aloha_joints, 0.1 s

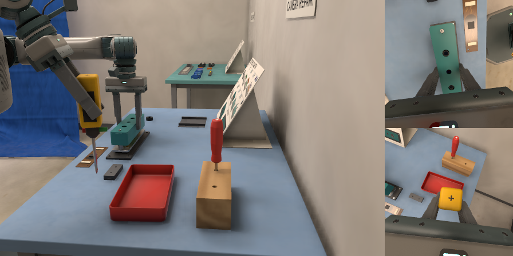R joints 111 84 -87 117 -92 83 -151, 552 -502 232, 52 4 -86, 8 -100 0, 42. L joints 91 5 -87 88 91 -93 -18, 575 -92 73, 0 0 -100, -98 19 0, 56. Torso joints 570. Camera 695 -1205 402, 8 95 -30, 100 -9 0
[1.589, 0.079, -1.517, 1.531, 1.585, -1.625, -0.310, 0.43, 1.936, 1.474, -1.518, 2.041, -1.612, 1.443, -2.641, 0.33, 0.570]

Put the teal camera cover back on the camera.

[1.587, 0.080, -1.518, 1.532, 1.582, -1.624, -0.310, 0.36, 1.937, 1.474, -1.516, 2.041, -1.611, 1.445, -2.640, 0.25, 0.570]
